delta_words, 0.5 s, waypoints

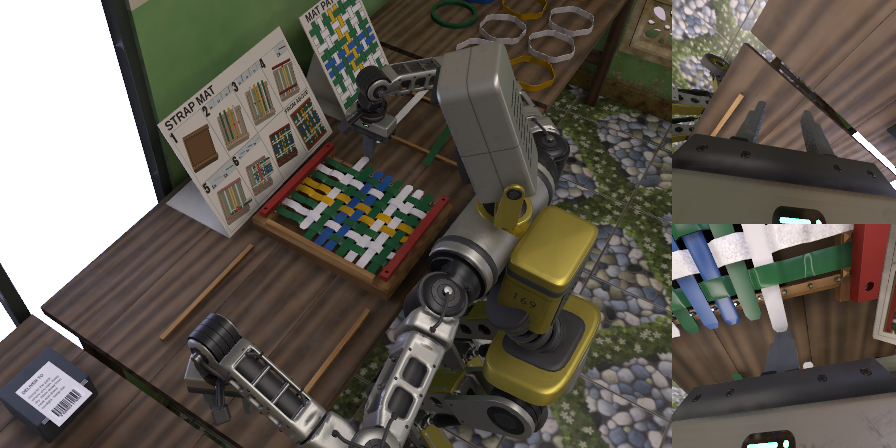R 82 1157 1223, 0 100 0, -83 0 55, 0. L -178 1100 544, 0 100 0, -99 0 11, 50. Base. Camera 1206, 0 76 65, 100 0 0

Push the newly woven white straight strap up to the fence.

R left 15 up 1 near 21 open 1 B500500500
